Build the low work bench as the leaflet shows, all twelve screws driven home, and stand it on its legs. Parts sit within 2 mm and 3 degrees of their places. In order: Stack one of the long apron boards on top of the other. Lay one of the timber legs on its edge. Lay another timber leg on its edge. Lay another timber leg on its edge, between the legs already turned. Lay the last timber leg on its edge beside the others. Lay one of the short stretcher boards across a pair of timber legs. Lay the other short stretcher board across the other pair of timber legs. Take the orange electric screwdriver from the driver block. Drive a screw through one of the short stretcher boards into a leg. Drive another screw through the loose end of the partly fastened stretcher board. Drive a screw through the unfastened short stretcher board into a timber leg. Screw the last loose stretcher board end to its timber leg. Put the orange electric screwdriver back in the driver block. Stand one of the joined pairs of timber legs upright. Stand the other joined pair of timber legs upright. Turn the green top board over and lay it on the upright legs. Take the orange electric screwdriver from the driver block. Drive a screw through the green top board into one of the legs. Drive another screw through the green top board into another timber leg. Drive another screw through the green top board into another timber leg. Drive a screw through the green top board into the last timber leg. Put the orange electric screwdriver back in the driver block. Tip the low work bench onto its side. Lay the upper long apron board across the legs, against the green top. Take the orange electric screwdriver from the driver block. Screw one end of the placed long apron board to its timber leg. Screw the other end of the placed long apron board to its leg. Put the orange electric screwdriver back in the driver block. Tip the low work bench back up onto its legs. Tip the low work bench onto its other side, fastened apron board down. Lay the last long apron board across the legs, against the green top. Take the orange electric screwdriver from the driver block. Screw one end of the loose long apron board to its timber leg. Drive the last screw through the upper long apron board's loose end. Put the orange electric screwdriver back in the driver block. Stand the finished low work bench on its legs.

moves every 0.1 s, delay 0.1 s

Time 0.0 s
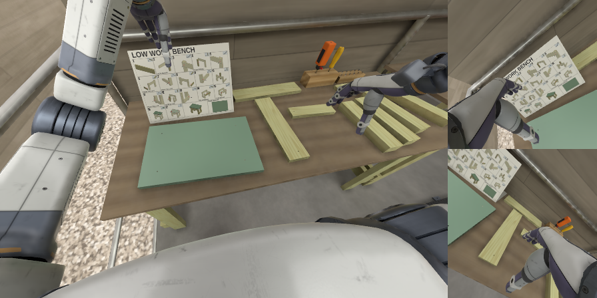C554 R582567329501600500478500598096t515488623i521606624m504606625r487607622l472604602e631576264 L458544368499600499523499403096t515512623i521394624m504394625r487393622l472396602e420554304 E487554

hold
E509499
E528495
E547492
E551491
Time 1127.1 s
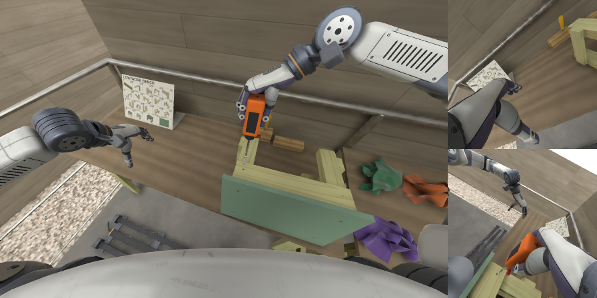C552 R518564326487597479404493527037t513518628i521571628m502570630r490543556l478541551e617533291 L426601328499600499476499403096t515513623i521394624m504394626r488393621l472395602e360563247 E500552

hold
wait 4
R502498499
R502497498
R502498497
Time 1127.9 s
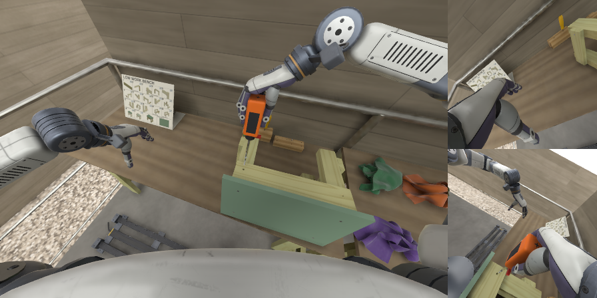C552 R518564325487597479404493527037t513518628i521571628m502570630r490543556l478541551e617533291 L426601328499600499476499403096t515513623i521394624m504394626r488393621l472395602e360563247 E500552

R501500498
hold
hold
hold
hold
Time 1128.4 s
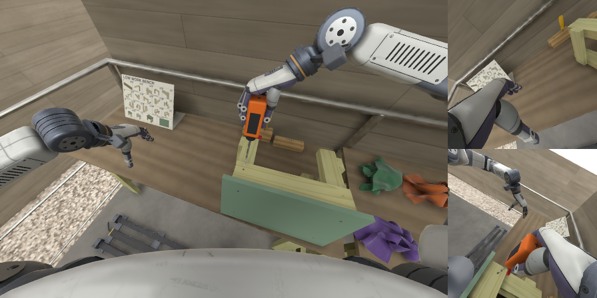C552 R518564325487597479404493527037t513518628i521571628m502570630r490543556l478541551e618533290 L426601328499600499476499403096t515513623i521394624m504394626r488393621l472395602e360563247 E500552

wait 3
R499503500
R497507500
R498511499
R499512498
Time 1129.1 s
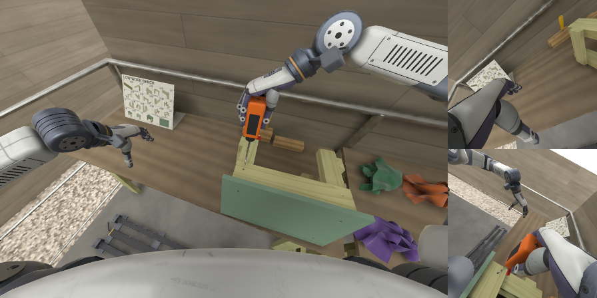C552 R518566325487597479404493527037t513518628i521571628m502570630r490543556l478541551e618534291 L426601328499600499476499403096t515513623i521394624m504394626r488393621l472395602e360563247 E500552

R500511498
R500509499
R500507499500500501500
R500505499
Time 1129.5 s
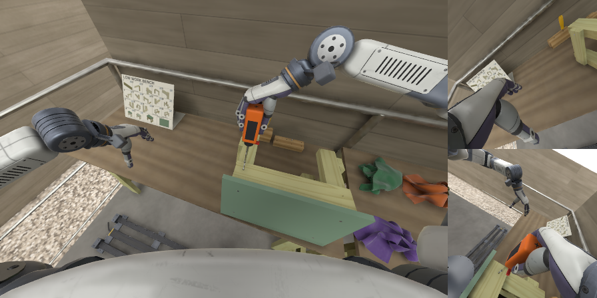C552 R518570324487597479404493527037t513518628i521571628m502570630r490543556l478541551e618536291 L426601328499600499476499403096t515513623i521394624m504394626r488393621l472395602e360563247 E500552

hold
hold
hold
R500502500
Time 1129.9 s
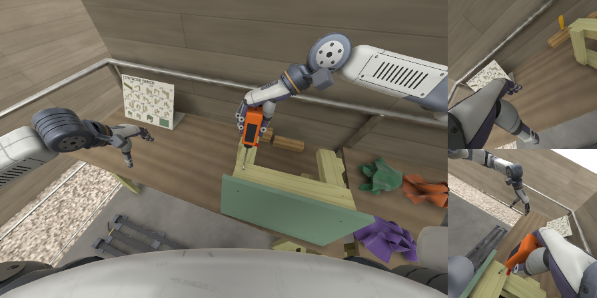C552 R518572324486597479404492527037t513518628i521571628m502570630r490543556l478541551e618537291 L426601328499600499476499403096t515513623i521394624m504394626r488393621l472395602e360563247 E500552

R500505499
R500506499
R500504499
R500503499
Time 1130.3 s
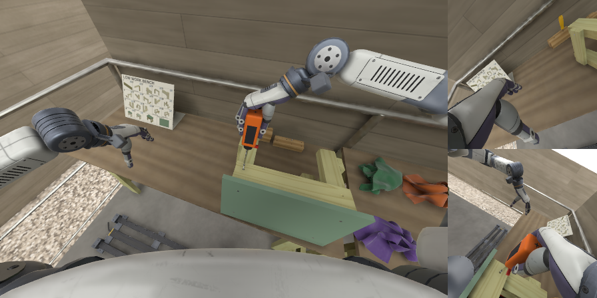C552 R518574324486597479404493527037t513518628i521571628m502570630r490543556l478541551e619538290 L426601328499600499476499403096t515513623i521394624m504394626r488393621l472395602e360563247 E500552

R500503499
R500503499
R500503499
R500503499
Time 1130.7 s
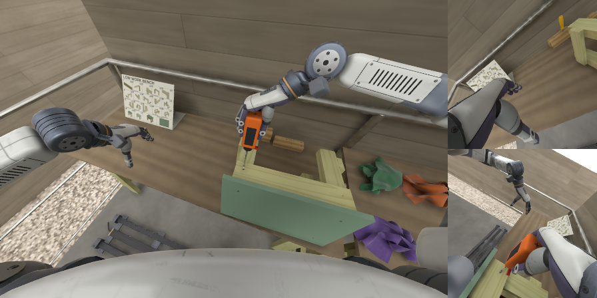C552 R518575324486597479404492527037t513518628i521571628m502570630r490543556l478541551e619539290 L426601328499600499476499403096t515513623i521394624m504394626r488393621l472395602e360563247 E500552

hold
R500503499
hold
hold
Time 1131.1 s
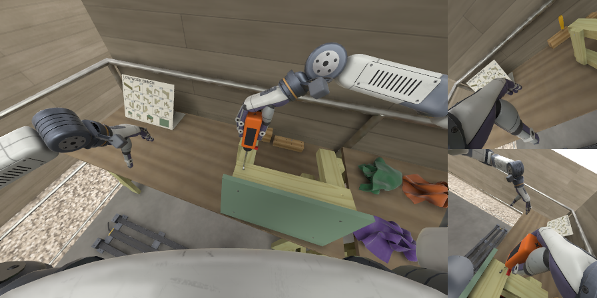C552 R518575324486597479404492527037t513518628i521571628m502570630r490543556l478541551e619539290 L426601328499600499476499403096t515513623i521394624m504394626r488393621l472395602e360563247 E500552

R500504500
R500505500
R500506499
R499507499
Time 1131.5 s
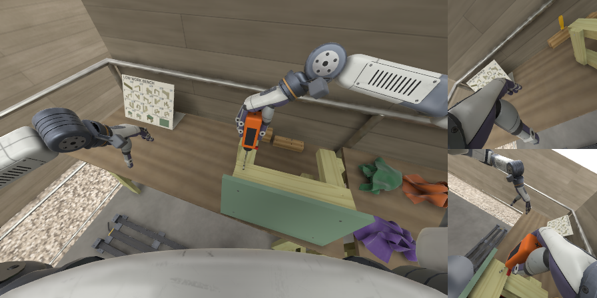C552 R518576324486597479404492527037t513518628i522570628m502570630r490543556l478541551e619539291 L426601328499600499476499403096t515513623i521394624m504394626r488393621l472395602e360563247 E500552

Re500500500
R500507500
R500508500
hold
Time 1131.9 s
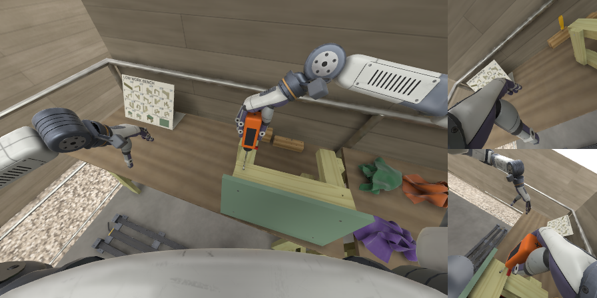C552 R518576324486597479404492527037t513518628i522570628m502570630r490543556l478541551e619538291 L426601328499600499476499403096t515513623i521394624m504394626r488393621l472395602e360563247 E500552

R500508499m500488498
R500509499
R500509499
R500510499m500488498
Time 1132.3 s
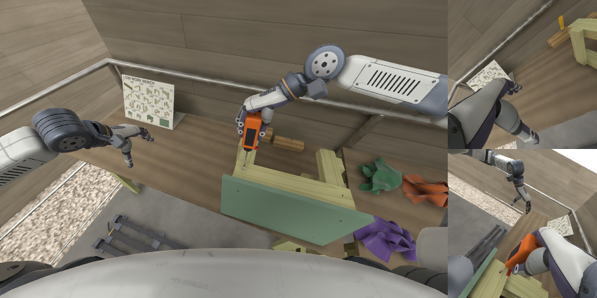C552 R518576324486597479404492527037t513518628i522570628m501569631r490543556l478541551e619539291 L426601328499600499476499403096t515513623i521394624m504394626r488393621l472395602e360563248 E500552

hold
hold
hold
R500510499
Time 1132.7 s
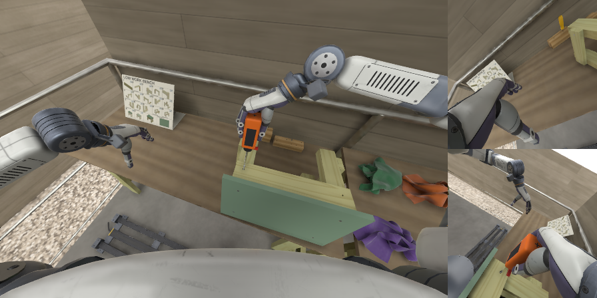C552 R518576324486597479404492527037t513518628i521570628m500569632r490543556l478541551e619539291 L426601328499600500476499403096t515513623i521394624m504394626r488393621l472395602e360563248 E500552

hold
R501510499
hold
R500511500
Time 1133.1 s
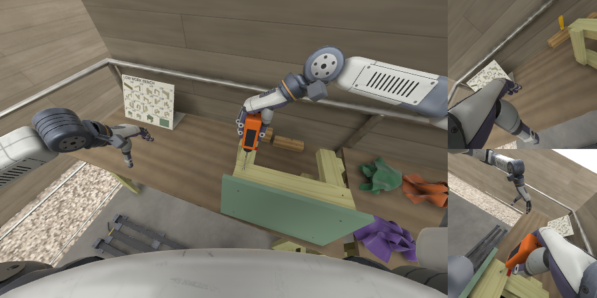C552 R518577324486597479404492527037t513518628i521570628m500569632r490543556l478541551e619539291 L426601328499600500476499403096t515513623i521394624m504394626r488393621l472395602e360563248 E500552

hold
R500511500
R500511499
hold
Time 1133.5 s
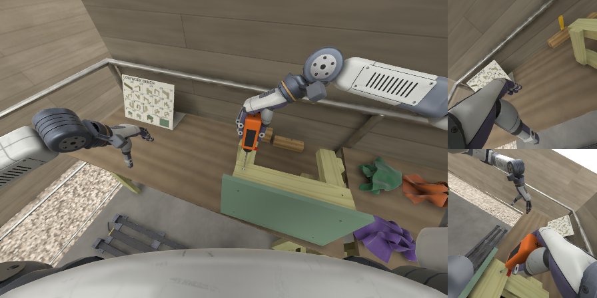C552 R517577324486597479404492526037t512517628i522570628m500569632r490543556l478541551e619539291 L426601328499600500476499403096t515513623i521394624m504394626r488393621l472395602e360563248 E500552

R501511499
hold
R500512499
hold
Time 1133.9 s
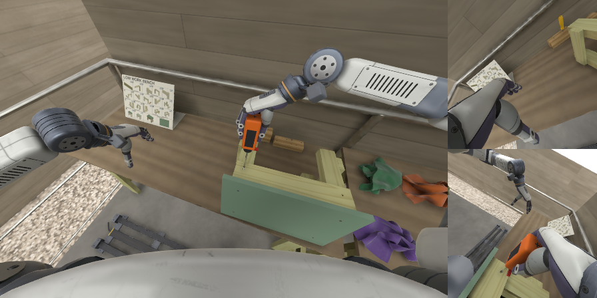C552 R518577324486597479404492526037t512518628i522570628m500569632r490543556l478541551e619539291 L426601328499600500476499403096t515513623i521394624m504394626r488393621l472395602e360563248 E500552

hold
hold
R500512500
hold
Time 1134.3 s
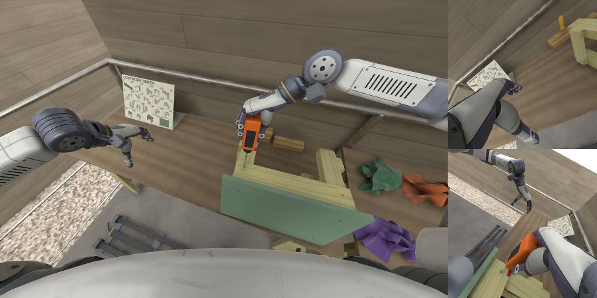C552 R517578324486597479404492526037t512518628i522570628m500569632r490543556l478541551e619539291 L426601328499600500476499403096t515513623i521394624m504394626r488393621l472395602e360563248 E500552

R501513499
hold
R501513499
hold
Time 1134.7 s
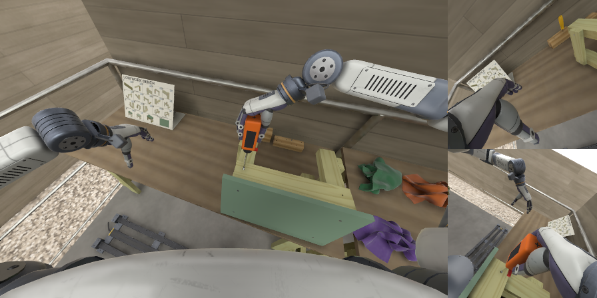C552 R517578324486597479404492526037t512518628i522570628m500569632r490543556l478541551e619540291 L426601328499600500476499403096t515513623i521394624m504394626r488393621l472395602e360563248 E500552

R501513499
R501514500
hold
R501514500
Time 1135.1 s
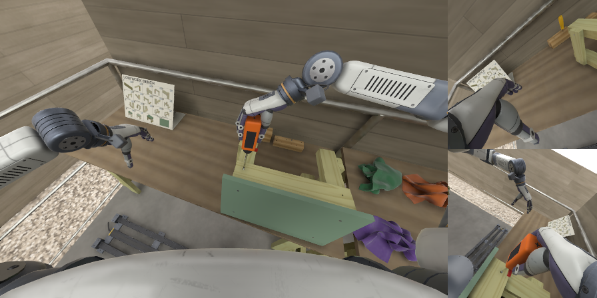C552 R517578324486597479404492526037t511518628i522570628m500569632r490543556l478541551e619540291 L426601328499600500476499403096t515513623i521394624m504394626r488393621l472395602e360563248 E500552

R501514499
R500515499
hold
R501515500
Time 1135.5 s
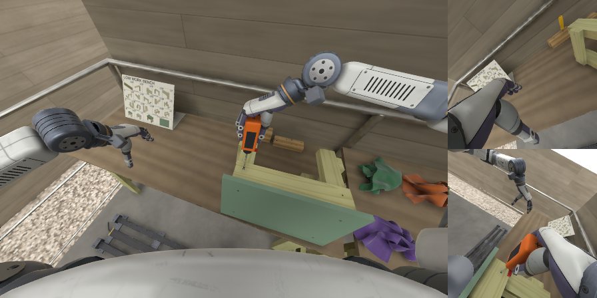C552 R517579324486597479404492526037t511517628i522569628m500570632r490543556l478541551e619540291 L426601328499600500476499403096t515513623i521394624m504394626r488393621l472395602e360563248 E500552

hold
hold
R501515499
hold
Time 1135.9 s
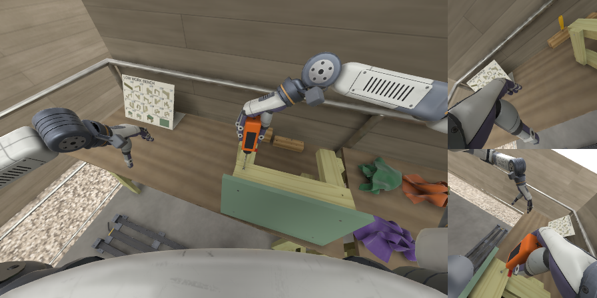C552 R517579324486597479404492526037t511518628i522569628m500570632r490543556l478541551e619540291 L426601328499600500476499403096t515513623i521394624m504394626r488393621l472395602e360563248 E500552

R500515499
R500515499
hold
hold
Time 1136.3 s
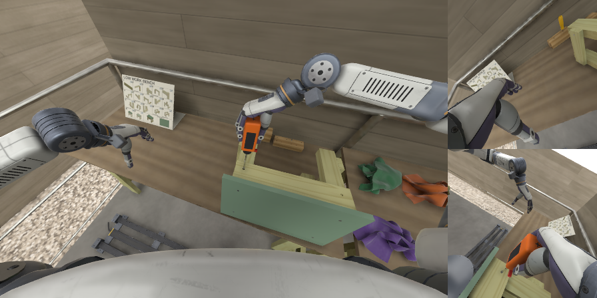C552 R517580324486597479404492526037t510517627i522569628m500570632r490543556l478541551e619540291 L426601328499600500476499403096t515513623i521394624m504394626r488393621l472395602e360563248 E500552

hold
R501515500
hold
R501515500
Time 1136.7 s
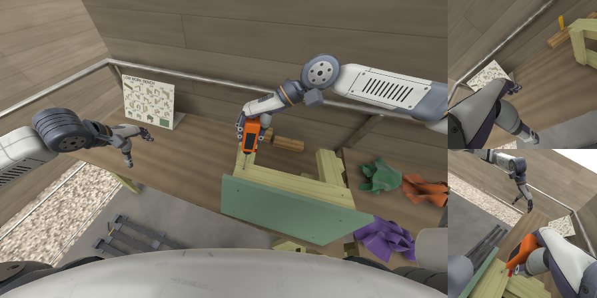C552 R517580324486597479404492526037t510518627i522569628m500570632r490543556l478541551e619541291 L426601328499600500476499403096t515513623i521394624m504394626r488393621l472395602e360563248 E500552

hold
R501516499
R501516499
R501517499
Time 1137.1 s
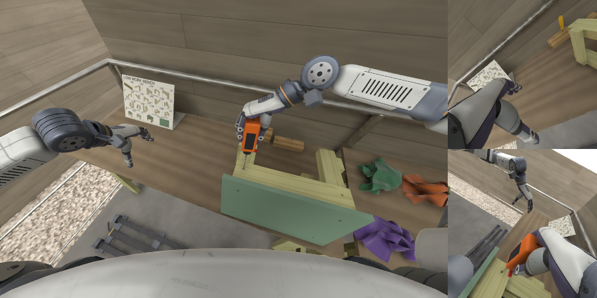C552 R517580324486597479404492526037t510518627i522569628m500570632r490543556l478541551e619541291 L426601328499600500476499403096t515513623i521394624m504394626r488393621l472395602e360563248 E500552

hold
R501518500
R501518500
R501519499
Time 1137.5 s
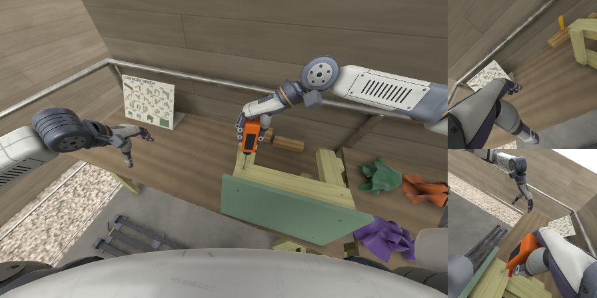C552 R517581324486597479404492526037t510517627i522569628m500570632r490543556l478541551e619541291 L426601329499600500476499403096t515513623i521394624m504394626r488393621l472395602e360563248 E500552

R501519499
hold
R501519500
R502519500
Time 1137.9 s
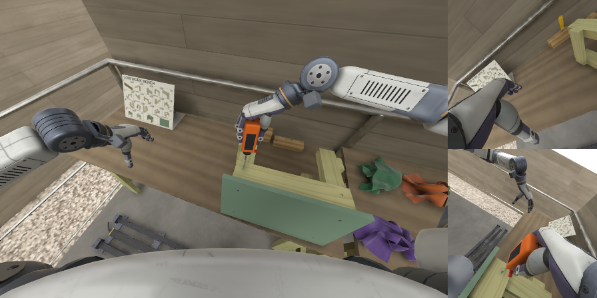C552 R517581324486597479404491526037t509517627i522569628m500570632r490543556l478541551e619541291 L426601329499600500476499403096t515513623i521394624m504394626r488393621l472395602e360563248 E500552

R502519500
R502520500
hold
R502520499
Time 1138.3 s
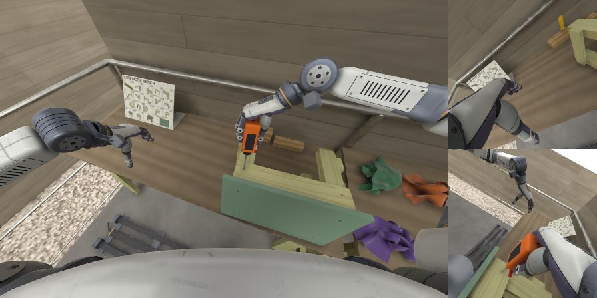C552 R517581324486597479404491525037t509517627i522569628m500570632r490543556l478541551e619542291 L426601329499600500476499403096t515513623i521394624m504394626r488393621l472395602e360563248 E500552

hold
R502520500
hold
hold
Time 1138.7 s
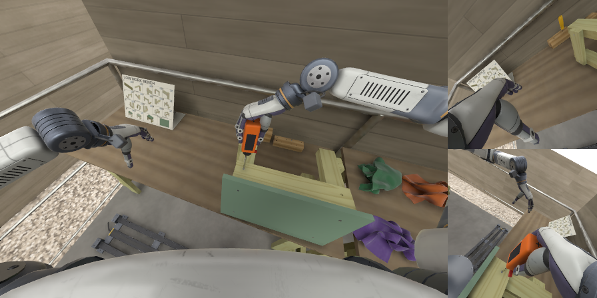C552 R517582324486597479404491525037t509517627i522569628m500570632r490543556l478541551e619542291 L426601329499600500476499403096t515513623i521394624m504394626r488393621l472395602e360563248 E500552

hold
hold
hold
hold
hold
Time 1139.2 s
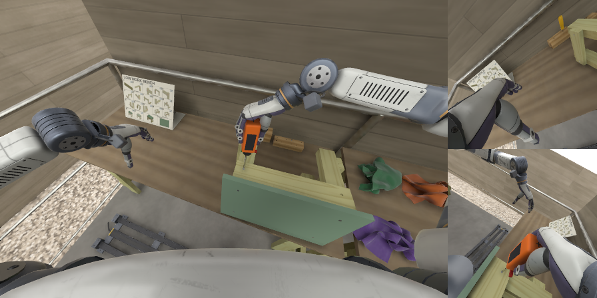C552 R517582324486597479404491525037t509518627i522569628m500571632r490543556l478541551e619542291 L426601329499600500476499403096t515513623i521394624m504394626r488393621l472395602e360563248 E500552

hold
hold
hold
hold
R502513500e500499499
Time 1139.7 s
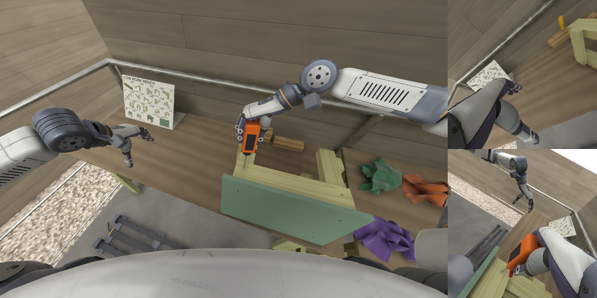C552 R517582324486597479404491525037t509518627i522569628m500571632r490543556l478541551e619542291 L426601329499600500476499403096t515513623i521394624m504394626r488393621l472395602e360563248 E500552

R502508500e501496498
R502503501
R503499501
R502496501
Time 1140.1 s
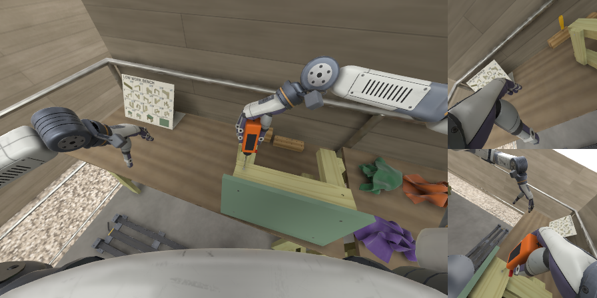C552 R518581323486597479404492525037t510518627i522569628m500571633r490543556l478541551e619540290 L426601328499600499476499403096t515513623i521394624m504394626r488393621l472395602e360563247 E500552

R502493500
R503489500500503500500
R506486502501505500500
R513483507501509500500
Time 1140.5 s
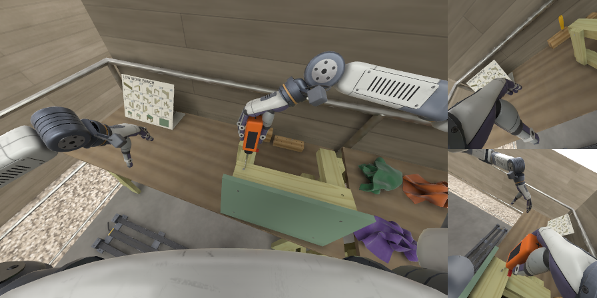C552 R519578323485597479405492529037t511518628i522570628m499570633r490543556l478541551e620539289 L426601328499600499476499403096t515513623i521394624m504394626r488393621l472395602e360563247 E500552

R521483514501513499500
R529488524501518499500
R534495533501521498500
R540498538501522498500e510497484
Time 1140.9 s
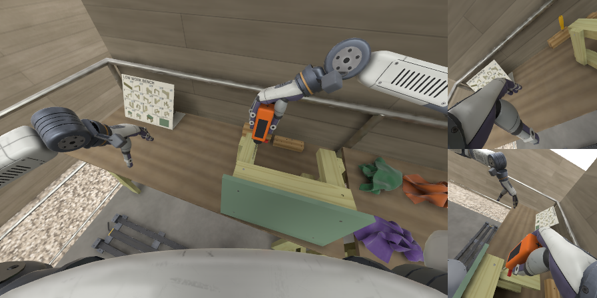C552 R527573331482597484412492547037t511518628i522570628m499570633r490543556l478541551e624537284 L426601328499600499476499403096t515513623i521394624m504394626r488393621l472395602e360563247 E500552

R542499538501522497500e509496485
R542501539501522497500e507497488
R540506539501523497500e505500492
R538513538501523498500e504502494
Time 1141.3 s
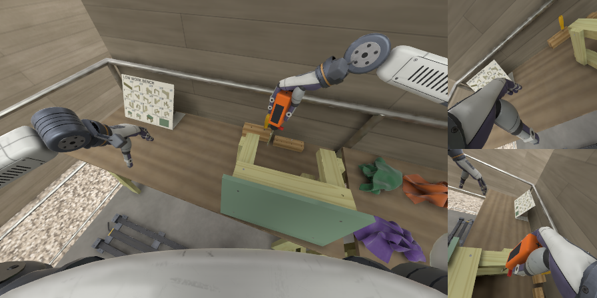C552 R544573347482598490431494572037t511518628i522570628m499570633r490543556l478541551e628537278 L426601328499600499476499403096t515513623i521394624m504394626r488393621l472395602e360563247 E500552

R537520537501522498500e503503496
R535528535501522498500
R533532534502522498500
R532534532502522499500
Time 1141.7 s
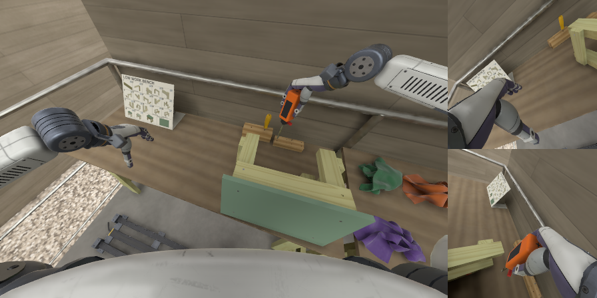C552 R559583362482598497456495590037t511518628i522570628m500570633r490543556l478541551e629538276 L426601328499600499476499403096t515513623i521394624m504394626r488393621l472395602e360563247 E500552

R534534531501522499500
R534534531501522498500
R534534533502523498500
R533532533502523498500e491506515
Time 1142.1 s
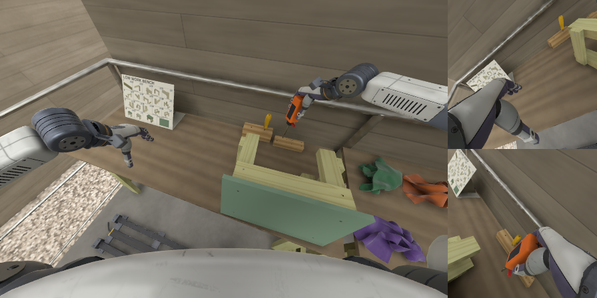C552 R571595374483599502482495598037t511518628i522570628m500570633r490543556l478541551e628542279 L426601328499600499476499403096t515513623i521394624m504394626r488393621l472395602e360563247 E500552

R532530533502522498500e489506517
R532529533501522498500e486507520
R531530532501522499500e483510524
R532531532502522498500
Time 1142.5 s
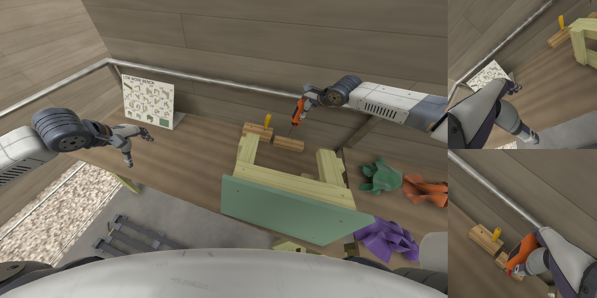C552 R586609390487599509517493598037t512517628i522570628m500570633r490543556l478541551e623544285 L426601328499600499476499403096t515513623i521394624m504394626r488393621l472395602e360563247 E500552

R534532532502522498500
R532532531501521498500
R528531529501520499500
R521529523501516499500
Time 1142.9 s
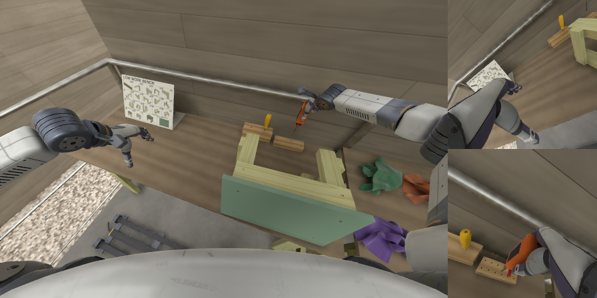C552 R600622403492599513545492589037t512517628i522570628m500570632r490543556l478541551e615551295 L426601328499600499476499403096t515513623i521394624m504394626r488393621l472395602e360563247 E500552

R515525516501511499500
R508518508501506499500
R503512503
hold
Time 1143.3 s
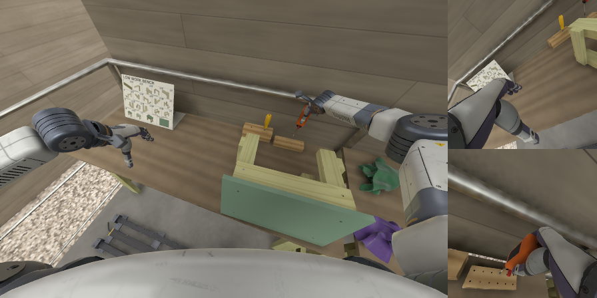C552 R606631408495599515557491582037t512517628i522570628m500570632r490543556l478541551e606558302 L426601328499600499476499403096t515513623i521394624m504394626r488393621l472395602e360563247 E500552

hold
hold
R499499500
hold
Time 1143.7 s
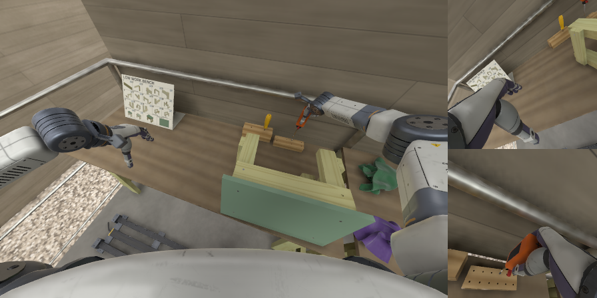C552 R606633409495599515557490582037t512517628i522570628m500570632r490543556l478541551e605560302 L426601328499600499476499403096t515513623i521394624m504394626r488393621l472395602e360563247 E500552

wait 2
R500502499
R500506498
R500508498
R500508498
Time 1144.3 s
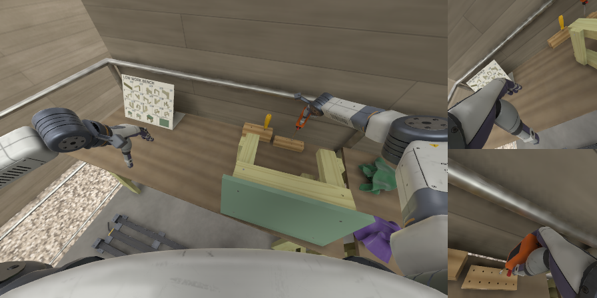C552 R606634408495599515557490582037t512517628i522570628m500570632r490543556l478541551e605560303 L426601328499600499476499403096t515513623i521394624m504394626r488393621l472395602e360563247 E500552

R500507498
R500506499
R500505500
R501506500
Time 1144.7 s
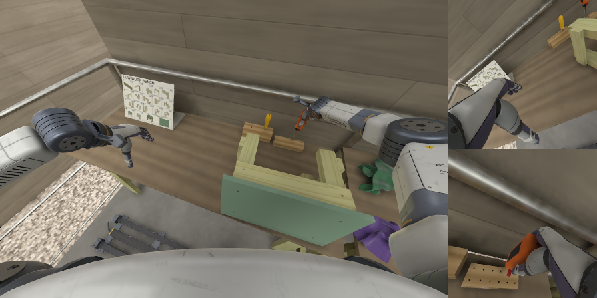C552 R607637408495599515557490582037t512517628i522570628m500570632r490543556l478541551e605562303 L426601328499600499476499403096t515513623i521394624m504394626r488393621l472395602e360563247 E500552

hold
hold
hold
R500505500
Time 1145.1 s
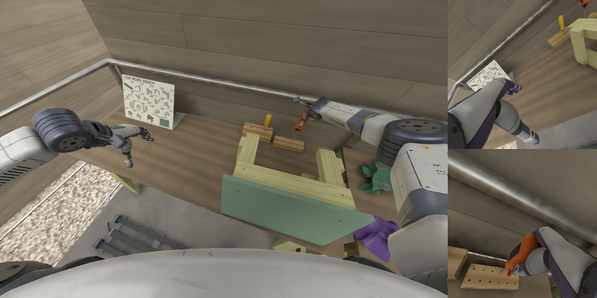C552 R607638409495599516557490582037t512517628i522570628m499570632r490543556l478541551e604563303 L426601328499600500476499403096t515513623i521394624m504394626r488393621l472395602e360563248 E500552

hold
hold
hold
hold
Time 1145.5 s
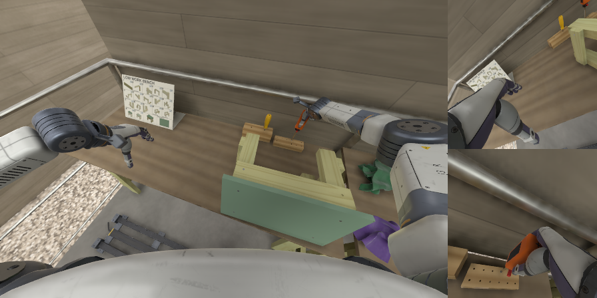C552 R607638409495599516557490582037t512517628i521569628m499570632r490543556l478541551e604563303 L426601328499600499476499403096t515513623i521394624m504394626r488393621l472395602e360563247 E500552

R500501499e501497500
R501499499e501495501
R501497500
R500495500
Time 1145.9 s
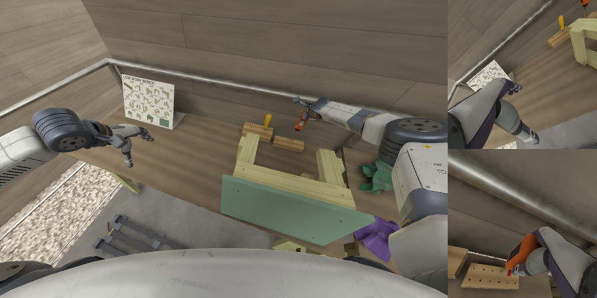C552 R607638408495599515557490582037t512517628i521569628m499570632r490543556l478541551e604562303 L426601328499600499476499403096t515513623i521394624m504394626r488393621l472395602e360563247 E500552

R500493500
R500492500
R500491500
R499489500
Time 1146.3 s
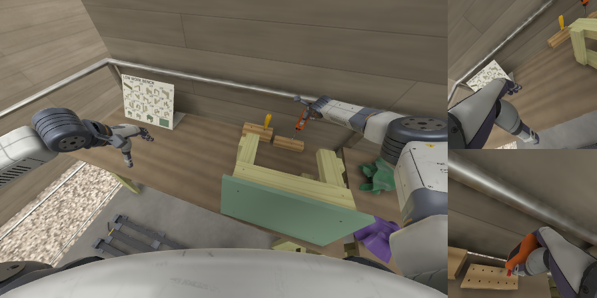C552 R607636408495599515557490582037t512517628i521569628m499570632r490543556l478541551e605561303 L426601328499600499476499403096t515513623i521394624m504394626r488393621l472395602e360563247 E500552

R499487499
R500485499
R500484499
R500482499
